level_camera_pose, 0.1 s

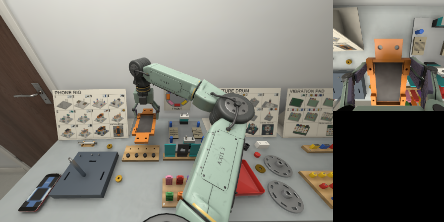R -104 376 475, 0 100 0, 100 0 1, 98. Base. Head 0 36. Camera 558, 0 59 81, 100 0 0
R474594369500600500600500501098 B500500500 E500500

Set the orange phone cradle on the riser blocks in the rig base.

R489595374500600500600500500088
